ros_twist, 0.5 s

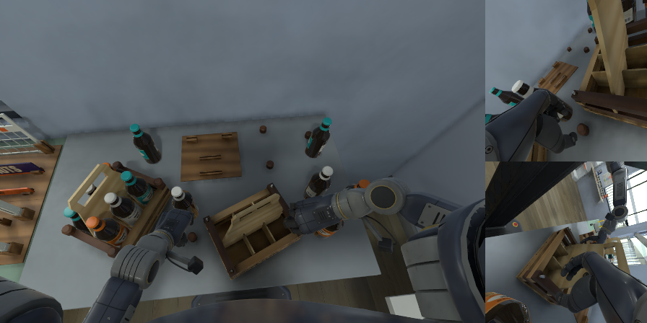R 268 -179 147, 40 11 -91, -36 93 -5, 30, tips 15 24 125, 24 69 125, 6 69 125, -10 40 66, -22 39 60. L 277 133 83, 3 -1 -100, -95 32 -3, 23, tips 15 -21 124, 15 -73 125, 6 -44 74, -10 -41 66, -21 -39 60. Base. Head -6 60. Camera 97 -8 773, 49 -5 -87, -10 -99 0

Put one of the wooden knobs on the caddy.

right_twist: {linear: {x: 0.000, y: 0.000, z: 0.000}, angular: {x: 0.00, y: 0.00, z: 0.00}}
right_gripper: {position: 0.030}
right_thumb: {thumb_x: 0.000, thumb_y: 0.000, thumb_z: 0.000}
right_index: {index_x: 0.000, index_y: 0.000, index_z: 0.000}
right_middle: {middle_x: 0.000, middle_y: 0.000, middle_z: 0.000}
right_ring: {ring_x: 0.000, ring_y: 0.000, ring_z: 0.000}
right_little: {little_x: 0.000, little_y: 0.000, little_z: 0.000}
left_twist: {linear: {x: -0.001, y: -0.001, z: -0.026}, angular: {x: 0.00, y: 0.00, z: 0.00}}
left_gripper: {position: 0.023}
left_thumb: {thumb_x: 0.000, thumb_y: 0.000, thumb_z: 0.000}
left_index: {index_x: 0.000, index_y: 0.000, index_z: 0.000}
left_middle: {middle_x: 0.000, middle_y: 0.000, middle_z: 0.000}
left_ring: {ring_x: 0.000, ring_y: 0.000, ring_z: 0.000}
left_little: {little_x: 0.000, little_y: 0.000, little_z: 0.000}
cmd_vel: {linear: {x: 0.000, y: 0.000}, angular: {z: 0.000}}
head: {pan: 0.00, tilt: 0.00}
